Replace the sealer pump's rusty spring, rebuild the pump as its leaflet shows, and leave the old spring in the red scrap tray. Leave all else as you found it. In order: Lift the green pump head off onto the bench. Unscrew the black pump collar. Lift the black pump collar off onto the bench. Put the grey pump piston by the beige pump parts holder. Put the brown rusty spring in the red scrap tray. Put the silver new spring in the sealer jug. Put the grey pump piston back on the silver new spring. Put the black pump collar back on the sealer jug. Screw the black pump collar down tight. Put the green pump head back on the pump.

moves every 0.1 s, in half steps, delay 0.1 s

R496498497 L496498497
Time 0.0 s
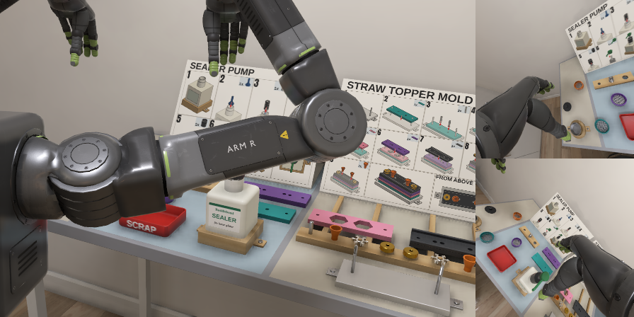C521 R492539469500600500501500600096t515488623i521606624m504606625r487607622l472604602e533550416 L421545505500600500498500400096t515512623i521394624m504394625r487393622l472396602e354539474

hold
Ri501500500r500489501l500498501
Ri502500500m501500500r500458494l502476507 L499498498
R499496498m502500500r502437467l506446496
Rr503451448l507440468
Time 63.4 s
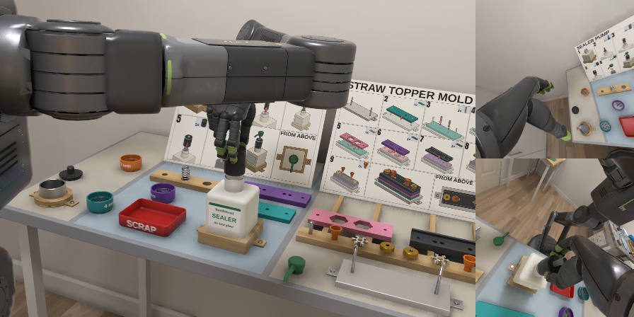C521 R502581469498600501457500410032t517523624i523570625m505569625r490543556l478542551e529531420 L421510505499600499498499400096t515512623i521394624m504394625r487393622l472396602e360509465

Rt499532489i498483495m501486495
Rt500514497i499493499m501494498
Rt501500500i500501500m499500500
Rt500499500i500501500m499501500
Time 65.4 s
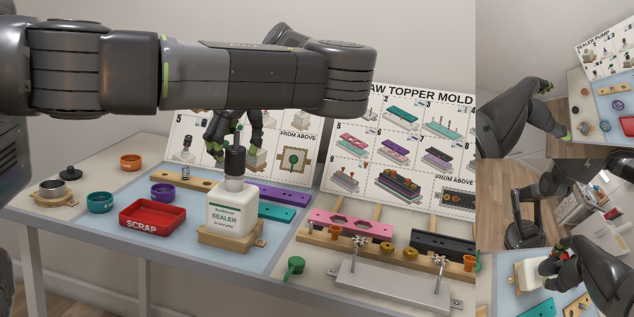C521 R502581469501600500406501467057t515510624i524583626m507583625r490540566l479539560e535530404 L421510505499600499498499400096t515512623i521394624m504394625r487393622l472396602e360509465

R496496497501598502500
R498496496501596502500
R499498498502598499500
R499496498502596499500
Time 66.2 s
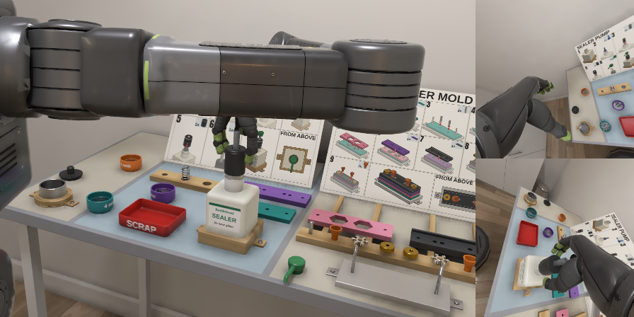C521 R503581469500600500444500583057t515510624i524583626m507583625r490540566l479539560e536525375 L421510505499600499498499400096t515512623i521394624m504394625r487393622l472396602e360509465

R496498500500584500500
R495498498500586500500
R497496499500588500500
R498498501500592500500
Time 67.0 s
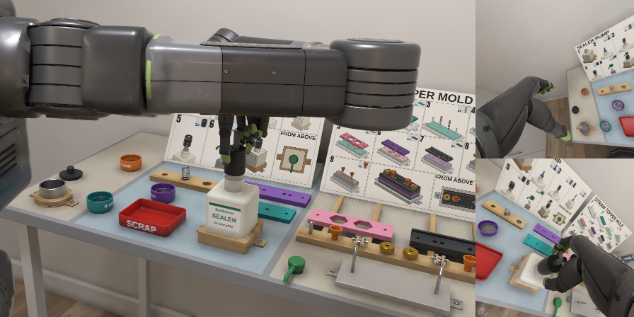C521 R503581469499600500560500580057t515510624i524583626m507583625r490540566l479539560e537528389 L421510505499600499498499400096t515512623i521394624m504394625r487393622l472396602e360509465

R496500500499556498500t500506500i500497500m500497500r500500499
Rt500502500i500498500m500498500r500501500
Rt500507500i500497500m500496500r500500499l500500499
R498498496t499498500i500500499m500501500r500500501l500499500
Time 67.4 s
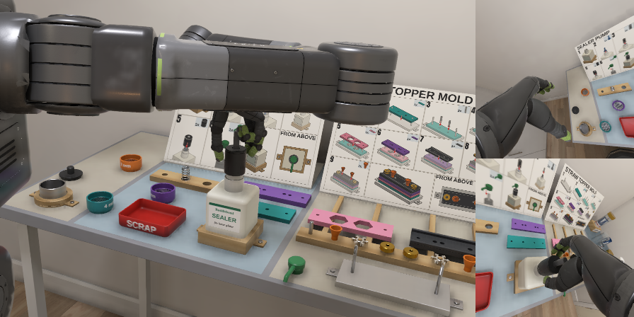C521 R503581469500600500582500557052t516514624i524581626m507581625r490540566l479539560e536529397 L421510506499600499498499400096t515512623i521394624m504394625r487393622l472396602e359509465

Ri500501500m500501500l500500501
Ri500501500l500500501
Rt500501500i500499500m500499500
R497498499t500505500i500495500m500495500
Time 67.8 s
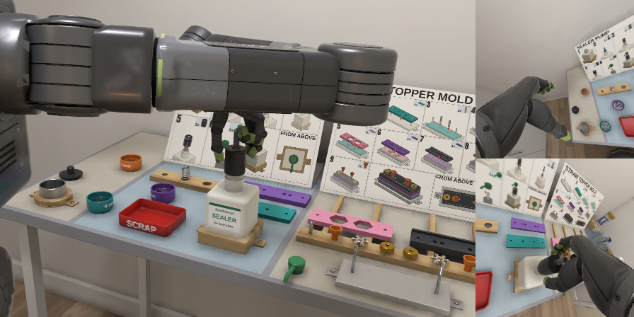C521 R503581469500600500582500557053t515513624i524581625m507581625r490540567l478539560e536529398 L421510505499600499498499400096t515512623i521394624m504394625r487393622l472396602e359509465

Ri500495500
Rt500505500i500495500m500495500
Rt500504500i500495500m500495500
Rt500504500i500495500m500495500
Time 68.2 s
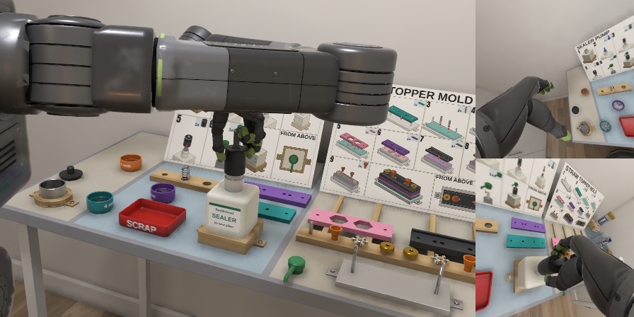C521 R502581469500600500582500557041t515519624i524575625m507574625r490540567l478539560e536529398 L421510505499600499498499400096t515512623i521394624m504394625r487393622l472396602e359509465

Rt500504500i500495500m500495500
Rt500504500i500501500m500500499
Rt500500499i500499500m500499500
Rt501514497i499492499m499492498r500500498l500500498
Rt502528492i498484496m499484495r500500497l501500497
Rt504536487i498480494m499480492r500500497
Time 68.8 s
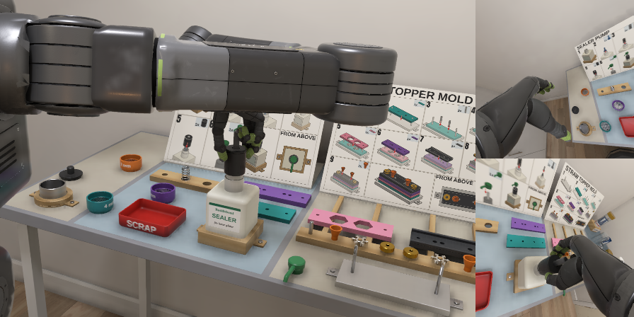C521 R503581469500600500582500557034t515523624i524572626m506572626r490540565l478539559e536529398 L421510505499600499498499400096t515512623i521394624m504394625r487393622l472396602e359509465

Rr500500497l501501497
Rt504536486i498480494m500480492r500500497
R496496497500496500500m500481493r500500497l500500498
R496496497500474500500r500500497l500500498
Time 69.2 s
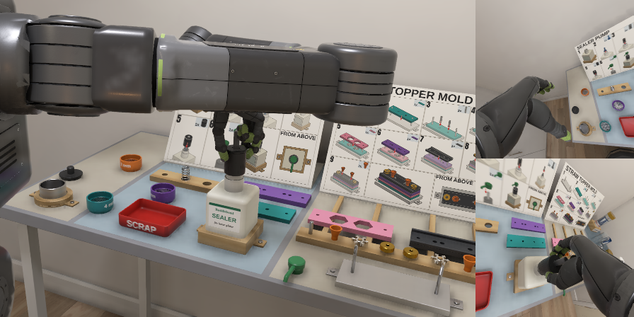C521 R503581469500600500582500557032t515524624i525571625m506571625r490540561l479540555e536529397 L421510505499600499498499400096t515512623i521394624m504394625r487393622l472396602e359509465

R496496497500450500500
R498494496500436500500r500501497l500501498
R498494496500432500500
R496494497501432502500e501488429
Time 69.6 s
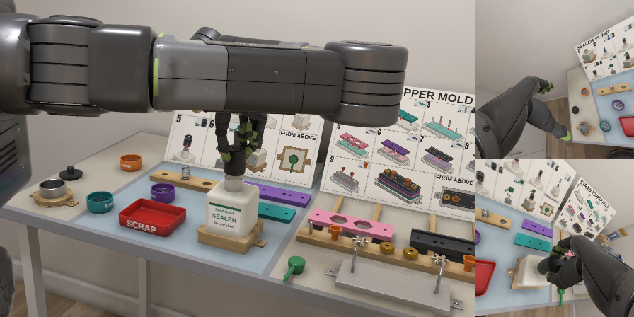C521 R503581469500600499559501581032t515524624i525571625m506571625r490541558l479540553e537526386 L421510505499600499498499400096t515512623i521394624m504394625r487393622l472396602e359509465

R496494497503434501500r500501498l500501498
R496494497503434501500
R496494497500434500500
R496494497500434500500m500480492r499502499
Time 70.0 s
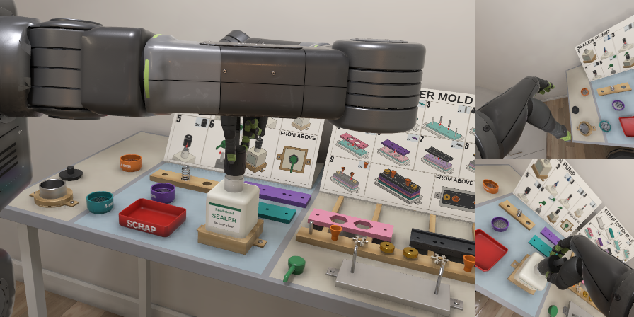C521 R503581469500600499517500599032t515524624i525571625m506571625r490542556l478541551e536524375 L421510505499600499498499400096t515512623i521394624m504394625r487393622l472396602e360509465

R496494497501432502500
R496494497501434502500
R496494497501434502500
R496494497501434502500
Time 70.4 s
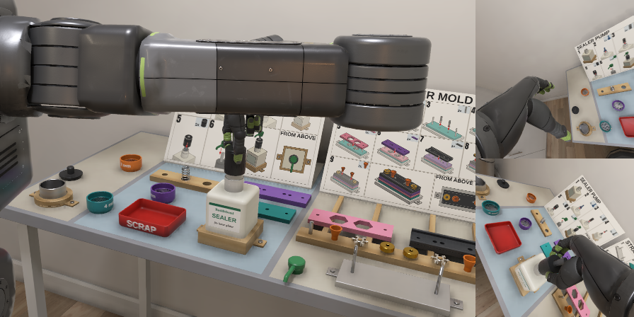C521 R503581469501600500472501596032t515524624i525571625m507571625r490543556l478542551e536523374 L421510505499600499498499400096t515512623i521394624m504394625r487393622l472396602e359509465

R496494497500432500500
R496494497500432500500
R496494497500438500500
R495494498501460502500
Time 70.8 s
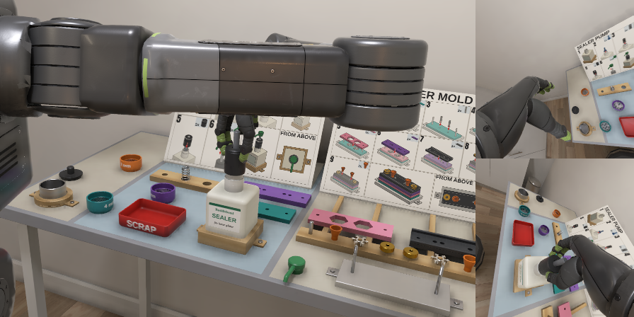C521 R503581469500600500432500573032t515524624i525571625m507571625r490543556l478542551e537525379 L421510506499600499498499400096t515512623i521394624m504394625r487393622l472396602e359509465

hold
R495494496500498500500
hold
Rt506536486
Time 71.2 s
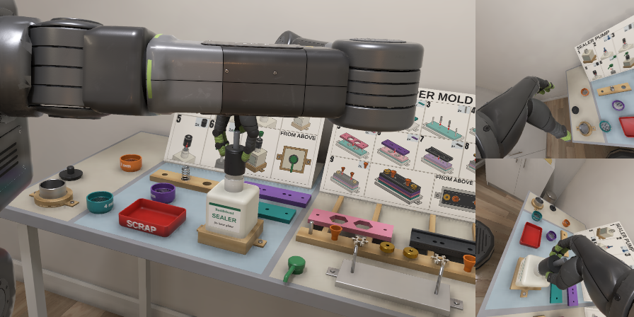C521 R503581469500600500424500565032t514524624i525570625m507571625r490543556l478542551e537526380 L421510505499600499498499400096t515512623i521394624m504394625r487393622l472396602e359509465

R496494497500484500500
R496494497500460500500
R495494496500442500500
R495494496500434500500
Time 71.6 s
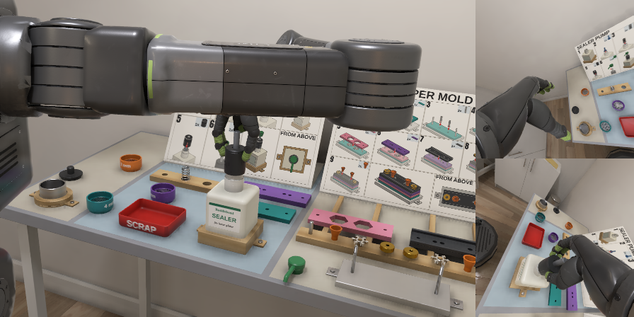C521 R503581469500600500414500551032t516523624i525570625m507571625r490543556l478542551e537527385 L421510506499600499498499400096t515512623i521394624m504394625r487393622l472396602e359509465

R495494496500432500500
R495494496500432500500
R495494496499434498500e493506560
R495496496499434498500
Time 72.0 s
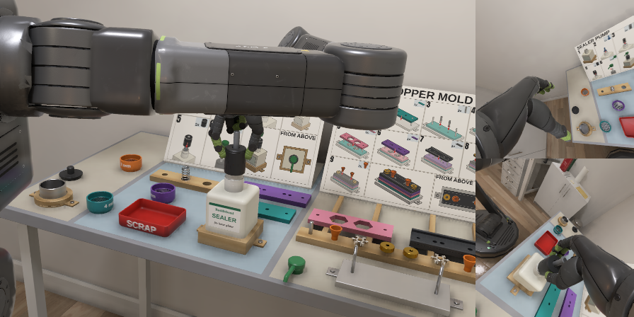C521 R502581469500600501400500508032t516523624i525570625m507570625r490543556l478542551e536529396 L421510506499600499498499400096t515512623i521394624m504394625r487393622l472396602e359509465

R495496496499434498500
R497496495497434499500
R497496495497432499500t503537485m499482493e484504560
R497496495499432498500
